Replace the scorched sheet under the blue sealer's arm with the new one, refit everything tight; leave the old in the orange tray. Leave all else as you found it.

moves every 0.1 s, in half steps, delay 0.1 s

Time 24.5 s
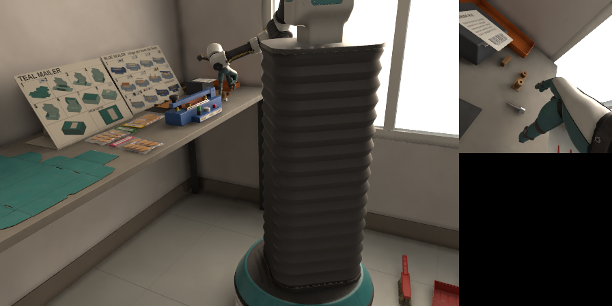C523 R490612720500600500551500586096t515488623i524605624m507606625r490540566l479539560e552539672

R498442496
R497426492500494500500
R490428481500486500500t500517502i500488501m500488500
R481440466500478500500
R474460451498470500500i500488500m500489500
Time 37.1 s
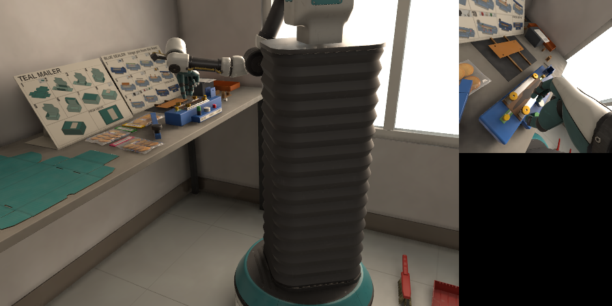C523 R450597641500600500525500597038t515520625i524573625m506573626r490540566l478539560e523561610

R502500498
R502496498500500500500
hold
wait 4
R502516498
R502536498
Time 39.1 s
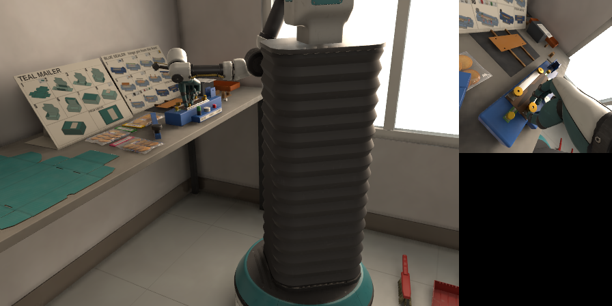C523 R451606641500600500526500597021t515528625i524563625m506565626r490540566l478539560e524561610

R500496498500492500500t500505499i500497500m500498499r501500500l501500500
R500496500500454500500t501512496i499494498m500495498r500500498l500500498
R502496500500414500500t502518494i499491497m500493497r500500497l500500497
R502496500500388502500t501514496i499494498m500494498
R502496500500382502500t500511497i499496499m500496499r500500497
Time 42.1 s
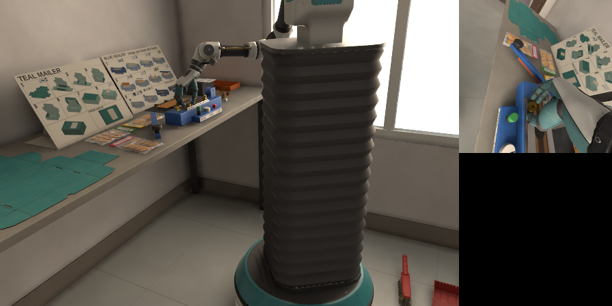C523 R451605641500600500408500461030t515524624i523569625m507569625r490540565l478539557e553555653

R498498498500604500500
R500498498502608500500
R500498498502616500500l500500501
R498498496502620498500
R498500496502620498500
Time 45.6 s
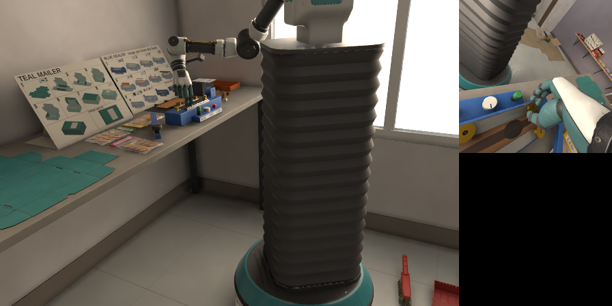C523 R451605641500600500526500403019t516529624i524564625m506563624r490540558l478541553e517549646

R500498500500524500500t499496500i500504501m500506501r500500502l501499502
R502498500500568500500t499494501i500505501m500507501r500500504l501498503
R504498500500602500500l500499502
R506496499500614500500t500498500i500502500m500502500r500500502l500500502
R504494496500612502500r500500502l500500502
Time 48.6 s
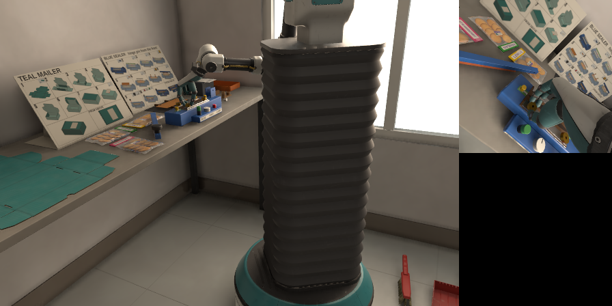C523 R451606641501600501401501516014t515532624i523562625m506559624r490540562l479540556e554561641

R500496496498398500500t501512496i499491497m500497499r500500497l500500498
R500496496498400500500t500508498i499493498m500499500l500500498
R500496498498402500500t500505499i499494499m500499500r500501497l500500498
R500496498498400500500i499495499l500501498
R500496498498398500500t501504499m500499500l500501499
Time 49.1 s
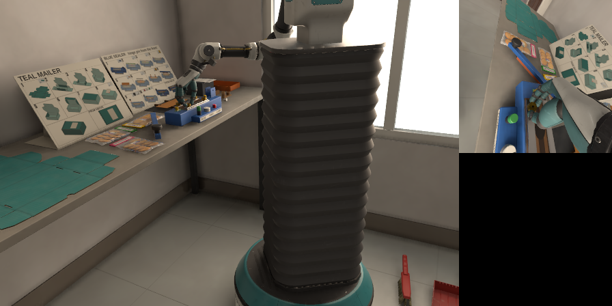C523 R450606641500600501424501435015t515531624i524562626m506561625r490541558l479541552e545551659

R502496498498394500500t501503499i500496499m501500500r499501500
R502498498498388500500t500502499i500497499m501500500r500501501l500500501
R502498500500384500500t500501500i500499500m500499500r500500501
R502496498500410498500t500498500i499502500m499501500r500499500l500499500
R502496498500490498500t500496500i499504500m499503500
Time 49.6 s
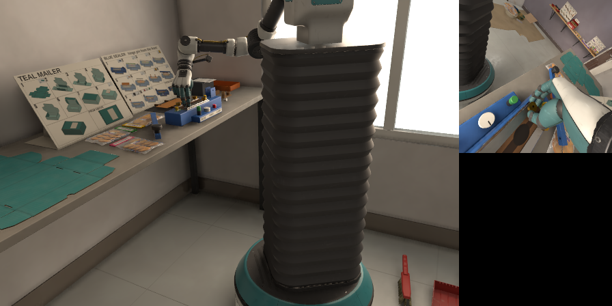C523 R450606641499600500506500400017t515530624i524563626m506561625r490541558l478541552e521549649

R502496500500568500500t500493500i499508499m500507500r500499501l500499501
R506496503500606500500i500507499m500507500r500499503l501499504
R504494498500612502500t500497500i500504499r500500506l501499503
R501494494500608502500i501500500r500500505l500500502
R499494492500604502500l500500502
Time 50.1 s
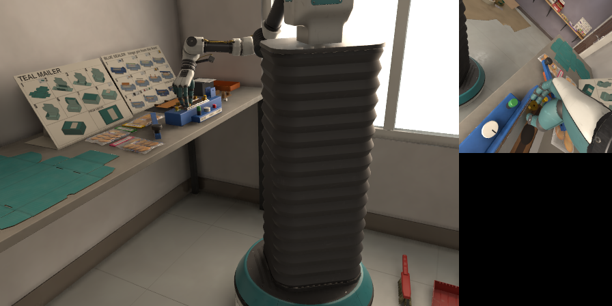C523 R451606642501600501449501414031t515524624i523570625m506569625r490540562l479540555e541550659

R499496494498602502500r500500502
R499496494500600504500r500500502
R498496496500600504500l500500502
R498494496500602502500
R498494496500604502500r500500501l500500502
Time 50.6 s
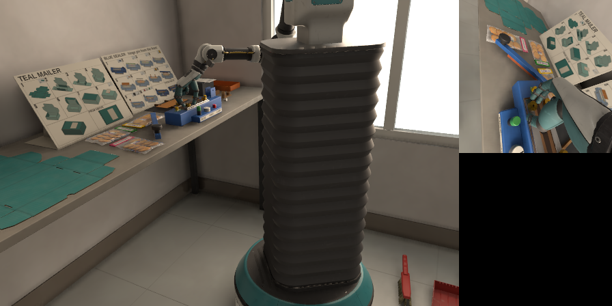C523 R451606641501600500402501483030t515524624i524570625m506569625r490540565l478540558e554559647

R498494496502610502500
R496496496502616502500
R496494496502618500500
R496496496502620500500
R496494496502620500500
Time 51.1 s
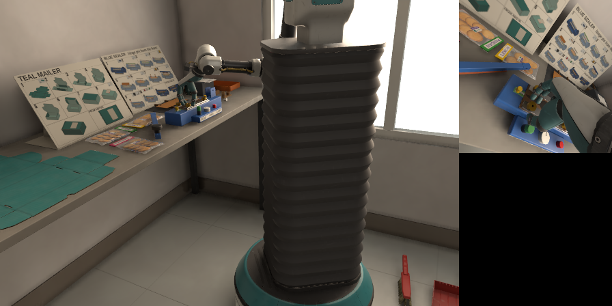C523 R451606641501600499429502571030t515524624i524570625m506569625r490540566l478540559e546566619

R498494498502620500500t500504500i500495500m501496500
R498494498504620500500
R498496498504604500500i500495500m500496500
R498494498502530502500t500503500i500496500m500496500
R498496498500446502500t500503500
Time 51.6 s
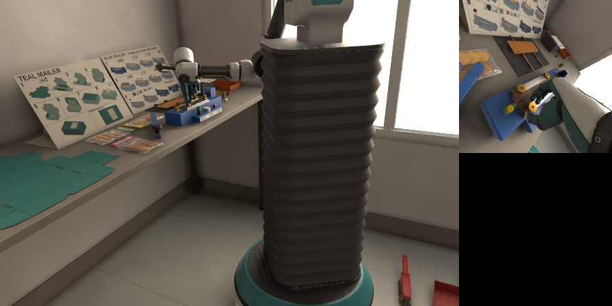C523 R451606641500600499510501599023t515527624i524565625m507565625r490540566l478540559e528563610

R504496500500396500500
R504494500502382500500t500499500
R502494500502382502500t501511497i499493498m499494498r500500498l501500499
R500496498500380502500t502524491i498488495m499489495r500500497l501500497
R498496498498380502500t503528489i497485494m499488494
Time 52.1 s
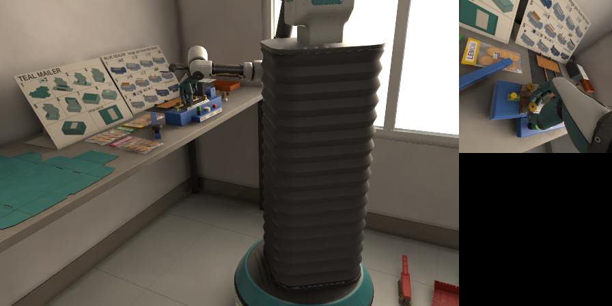C523 R451606641501600500433501575015t515531624i524562625m506560624r490540565l479540559e549566622

R498494498498382502500t502523492i497486495m500492496r500500497
R498494496498388504500t502521493m500492497r500500497l500500498
R498494496498392504500t501519494i498487496m500493498l500500498
R498494496498396502500t501516495i499489497m500494498r500500497l500501498
R500496496498400500500t501512496i499491497m500496498r500500497l500501498
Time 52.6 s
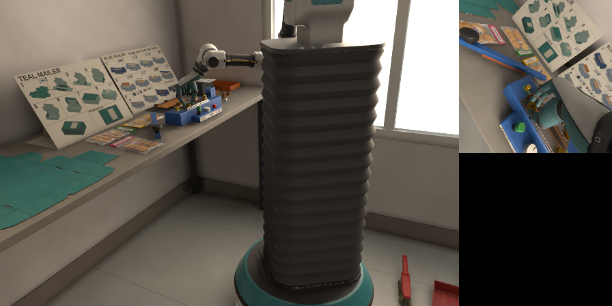C523 R451606641501600501401501487013t515532623i523562625m506559624r490540561l479540555e553557650

R500496496498402500500t500507498i499493498m500498499l500501498
R500496496498402500500t500504499i499495499m500499500r500501498l500501498
R500496496498400500500t500503500m500499500l500501498
R502496496498396500500t501504499i499493498
R502496498498392500500i499495498
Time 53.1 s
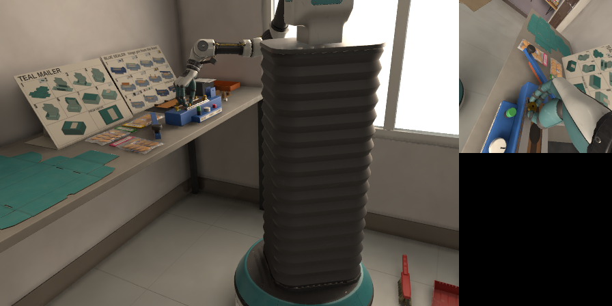C523 R450606641500600501445501417015t514531624i524562626m506560625r491541558l478541552e538550658

R502496498498386500500t500502499i500498499m500499499
R502496498498386500500t500499500i500501500m500501500l500500501
R502496498500418498500t500497500i500503500m500503500
R504494498500460498500
R504494498
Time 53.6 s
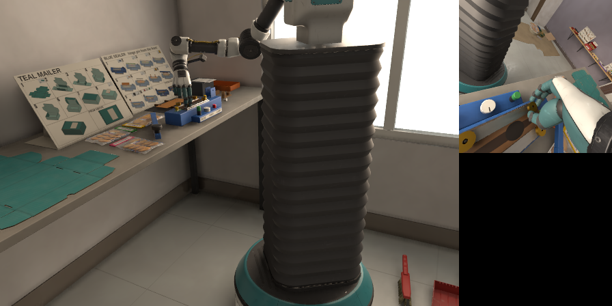C523 R450606641500600500524500403019t514529624i524564626m506562625r491541558l478542552e517548646

Rt501500500i500502500m500502500r500500502l501499502
Ri500501500r500498503l500498503
Rr500499505l500500503
Rm500501501l500500503
R500496500502518500500t500496501i500503500m500505501r500501503l500500503
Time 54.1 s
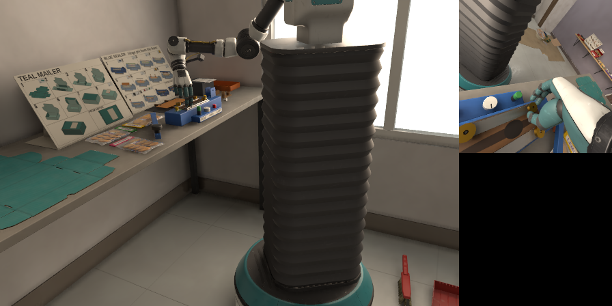C523 R451605641500600500526500403022t515528624i524566625m506565625r491539561l478540555e517548646

R500496500502560500500r499501503l501499503
R502496500500596500500i500503500r500500502l500500501
R506496499500612502500r500500502l500500501
R504496498500612502500l500499501
R502496496498608502500l500499501
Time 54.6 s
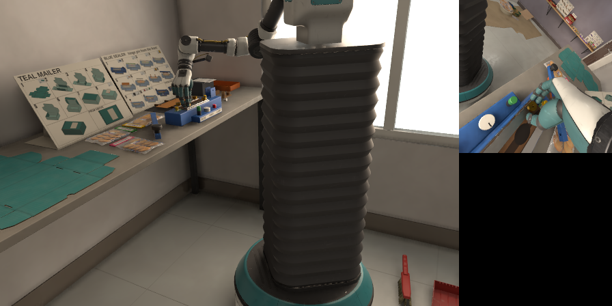C523 R451605641501600501463502407030t515525625i524569625m506570626r490540565l478540558e537550658

R501496494498602502500
R501496494500600502500
R498496496502600502500
R498496496502600502500
R500498496502600502500
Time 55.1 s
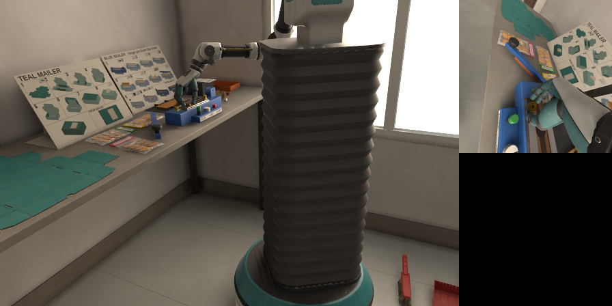C523 R451605641501600500405501468030t515524625i524569625m506570626r490540566l478539559e553557651

R500498498502604502500
R498498498502610500500
R498498498502616500500
R498498496502618500500
R498498496502620500500
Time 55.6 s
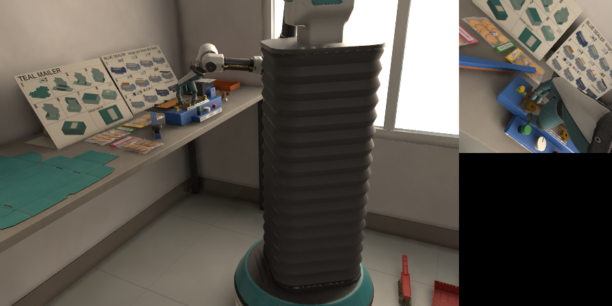C523 R451605641500600499418501557030t515524625i524569625m506570626r490540566l478539559e550566624

R498498498502620498500
R500496498502618498500t500502500i500498500m500498500
R500496498502618498500t501513497i499494499m500494498r500500499l501500499
R500496498502598498500t500506500i500495500m500494500r500500501l501500500
R500496498502520498500t500504500i500495500m500495500
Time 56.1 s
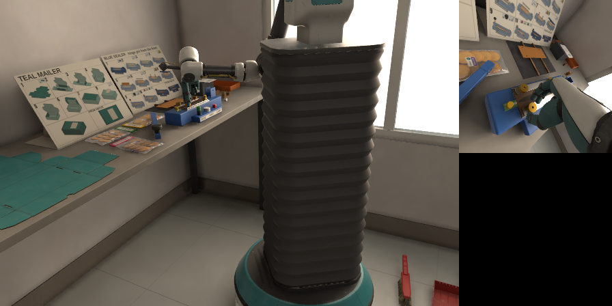C523 R451605641499600499504501600022t515529624i523566625m506566625r490540565l479539559e528563610

R500494498500440500500t501503499i501500500m501500500r500500501
R504496498500394500500t502518494i499493498m500494497r500501498l500500499
R506494501502382500500t502520493i499493497m500493496r500500497l500500497
R504496502502380500500t502523491i498491497m499490496
R502496502502380500500t500525489i498490496m499489495r500500497
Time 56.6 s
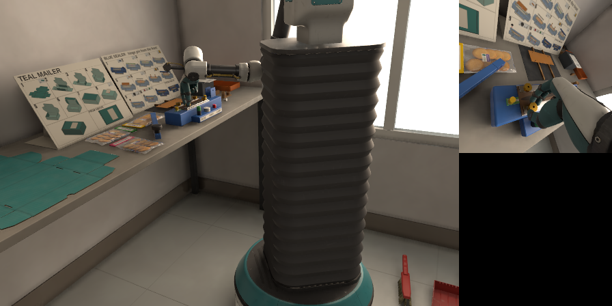C523 R451605641501600499448501585014t518533623i523562624m506563624r491540564l479539557e545566618

R500494502500380502500t499527489i498488496m499488495r500500497l501501498
R500494502500382502500t498526489l501501498
R500494500500386502500r499500497l501501498
R500496500500390502500t496522492i499490497m501491497l500500498
R498496500500394502500t495519493i499491497m501492497r500500497l500500498
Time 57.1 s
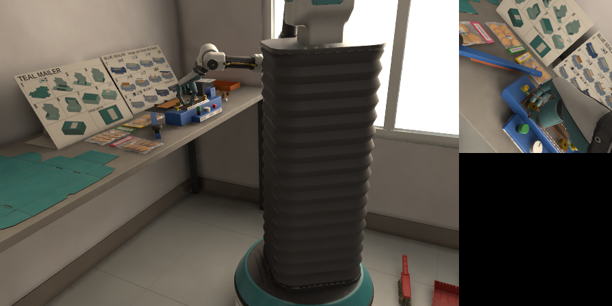C523 R451605641501600500400501502012t519534623i523562624m505561624r490540560l479540554e555559646

R498496500500398500500t495516494i499492497m501493497r500501497l500500498
R498496500500400500500t495514495i499494498m500494497
R498496500498402500500t496511496i499496499m500495498l500501499
R498496500498400500500t497510497r500501499l500501499
R496496500498394500500t498511497m500494498
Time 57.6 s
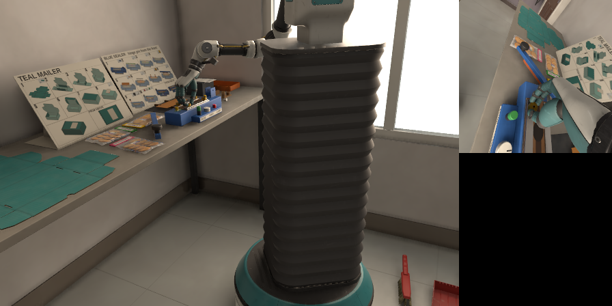C523 R451605641500600501433501425014t515533623i523562624m506563624r490541557l479541552e542550659

R496496500498390500500t498509497m500495498
R496496498498386500500t499503499i500499499m500498499
R498496498500396500500t500499500i500501500m500501500r500499500
R498496496500470500500t500497500i500503500m500503500
R500496498500554498500t500495500i500504500m500505500
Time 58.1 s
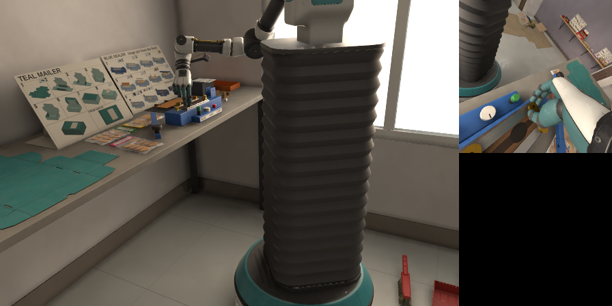C523 R450605641499600500514500401017t515531624i524563625m506564624r490541557l478541551e521549650

R504496500500602498500m500504500
R506496499498610500500t500498500i500502500m500502500l500500501
R504496496498608502500t500498500r500500503l500500502
R500496496500604502500t500497501i500502501m500501501r500499504l500499503
R499496494500600502500r500500507l501498506
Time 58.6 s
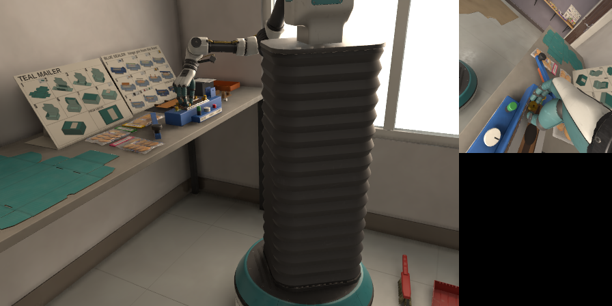C523 R451605642501600500437501423025t515527624i524567625m506568625r491540558l478541552e545550659

R499498494500598502500
R498498496502600502500t500499500i500501500l500500503
R498498498502604500500r500500502l500500502
R498496498502608500500r500500502
R500498498502612500500
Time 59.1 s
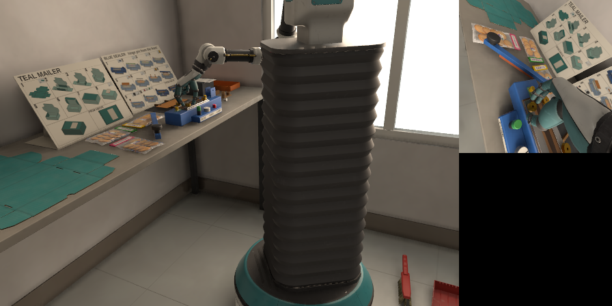C523 R451605641501600499400501498030t515524624i524569625m506569625r491540565l479540558e555561642

R500498498502616500500l500500501
R498498498502618500500
R498498498502620498500
R498498496502618498500
R498498496502618498500t500505500i500495500m500496500
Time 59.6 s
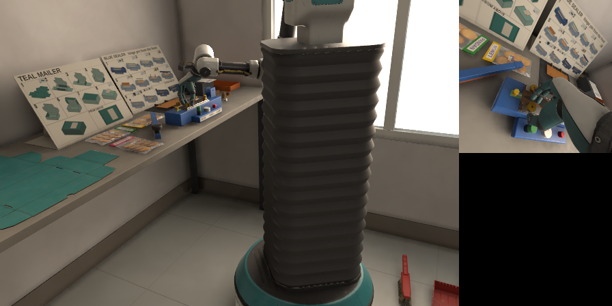C523 R451605642500600499444501583030t515524624i524569625m506569625r491540566l479539559e543566616

R498496498502618498500t501511498i499495499m500494498r499500499l500500499
R500496498502616498500t500503500i500497500m500496500r499500500l500499500
R500494496502580498500t501513497i499494499m500494498r500500499l500500499
R500494498502536498500t503526490i499488496m499488495r500500497l501500498
Rt504531487i498485495m499487494
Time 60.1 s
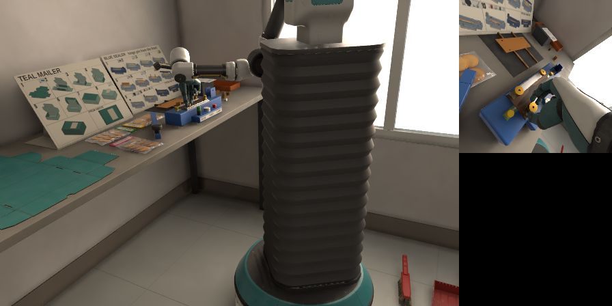C523 R450606641499600500524501597017t514531624i523563625m506562624r490540565l478539559e525562610

Rt501497501i501503501m500504502r500500502l500500501
Rt502495501r500500502
Rt502495501i501504501m501506502r500500502l500500502
R500496500500480498500t502507499i500499500m500498500
R500496498500436498500t502517496i499493498m500492497r500500498l501500498
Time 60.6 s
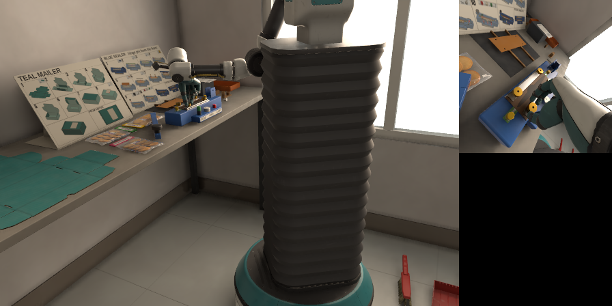C523 R451605641500600500525500597023t515527624i524565625m506566626r490540565l478539559e525562610

R502498496500400500500t503527491i498488496m500487495r500500497
R504496498500384502500t503529489i498488496m500488495l501500497
R504496500500382502500t500524491i499492497m500490495r500500497l501500497
R502496502502382502500t499521492i499493498m499490496r500500497
R500496502502382502500t497518494i499494498m499493497l500500498
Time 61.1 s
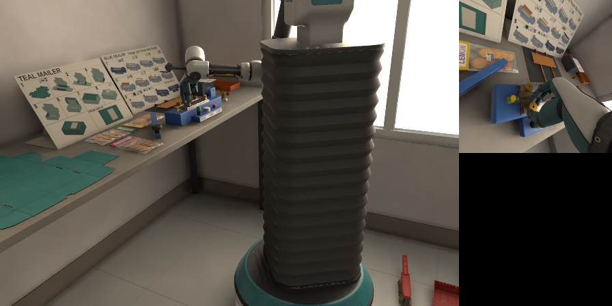C523 R451605641500600499451501587013t518533624i523560624m506562625r490540562l479539556e543566616

R500496500500380500500t496515495i499496499m500494498r500500497l500500498
R500496500500384500500t495512496i499497499m500496499l500500498
R500496500500388502500t495510497i499498500m500497499r500501497l500501498
R500496500500394502500t495508498i500499500m500497499l500501498
R500496500500398500500t495506498m500498499
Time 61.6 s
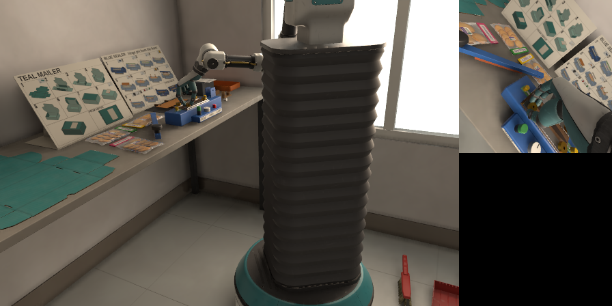C523 R451605641500600500400500498014t517532624i523562625m506562625r490540558l479540553e554559647

R498496500498400500500t495505498i500499499r499501499l500501499
R498498500498400500500t497503499i499500500m500498499r499502500l500501500
R498496500498400500500m500497499r500501501l500500501
R498496500498400500500t499508497i499497499m500495498r500501501
R498496500498394500500t499512496i499494498m500494498r500501500
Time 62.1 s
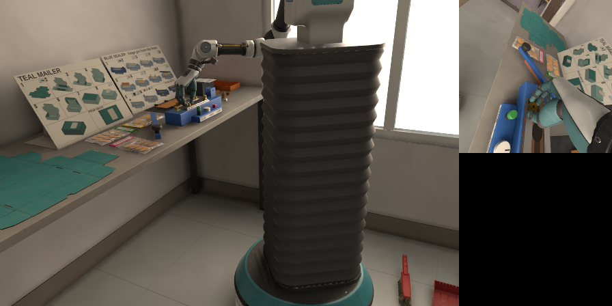C523 R451605641500600501430501429016t515532624i523563625m506563625r490542557l478541552e545551659

R498496498498388500500t499508498i500496499m500496499r500500499l500500499
R498496498498384500500t500501500i500499500m500499500
R500496496498408498500t500497500i500503500m500502500r500499500l500501500
R500496496500488498500t500495500i499505500m500504500
R502496496500566498500t499493500i500506500m500507500r500499502l500500502
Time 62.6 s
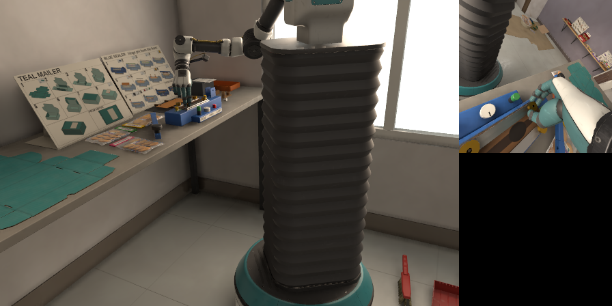C523 R450605641500600500513500401019t515530624i524564625m506564625r490542557l478541552e522549650

R506496501500606500500t499493500m500505500l501498503
R506494499498612502500t500496500r500499506l500499503
R502496496498608502500l501498503
R501496494500602502500l501498503
R499496494500600500500r500500502l501499503
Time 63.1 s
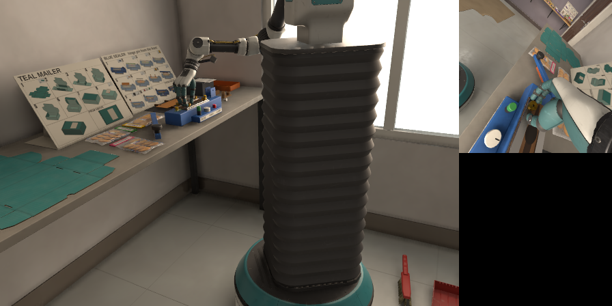C523 R451605642500600500434501425031t515524624i524570625m506570625r490540563l478539556e546550659

R499496494500598502500r500500502
R498498496500600502500r500500502
R500498498500602500500l500500501
R500498498500604500500r500500501l500500501
R500498498502610500500
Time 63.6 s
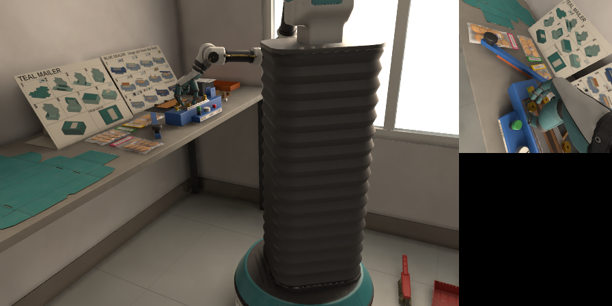C523 R451605641501600499400501500031t515524624i524570625m506570625r490540566l479539559e555561642

R498500496502616500500
R498498496502620498500
R498498496502620498500
R498498496502620498500
R498498498502618498500t500504500i500496500m501496500
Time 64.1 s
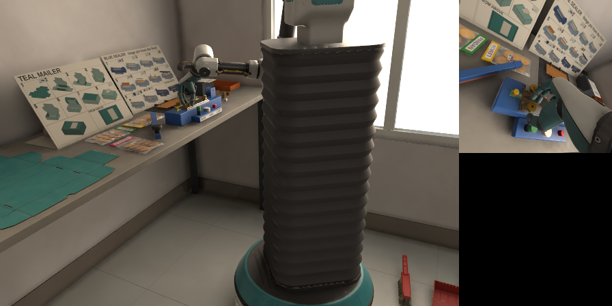C523 R451605641500600499445501584031t515524624i524570625m506570625r490540566l479539559e543566616

R498496498502618498500
R500496498502606498500i500496500m500496500
R500496496502530498500t500503500i500496500m500496500
R500496496502446498500i500496500m500496500
R504496496500396500500t500503500
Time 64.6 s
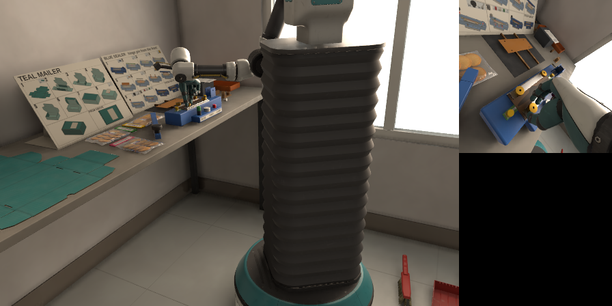C523 R450606641500600500505500600021t515528624i524564625m506564625r490540566l479539559e532564611

R506494499500384500500t500499500i499500500m499500500
R504494500500380502500t501512497i499495498m499495498r500500499l500501499
R500496500500380502500t502525491i498488496m499489495r500500497l501501498
R498496498500380502500t503531487i498484494m500486493l501501497
R498496498500382502500t502527489m500490496r500500497
